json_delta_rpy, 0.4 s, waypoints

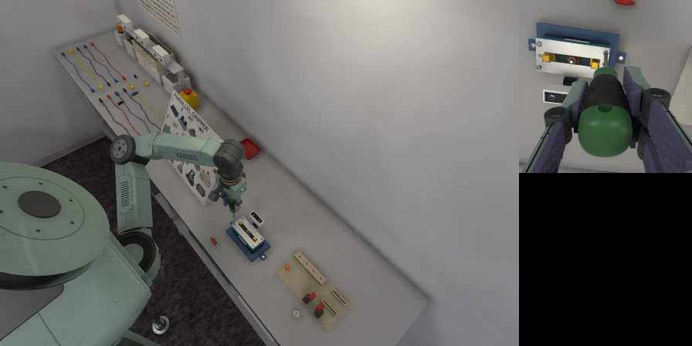R 560 -30 233, 0 0 -100, -3 100 0, 30. Base. Camera 232 -424 1094, 45 39 -81, 68 -73 3

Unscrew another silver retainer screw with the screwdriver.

{"arm": {"position": {"x": -0.1, "y": -0.1, "z": -5.8}, "rotation": {"roll": -0.1, "pitch": 0.0, "yaw": -1.1}, "grip": 0.00}, "base": {"forward": 0.0, "left": 0.1, "turn_left": 0.0}}
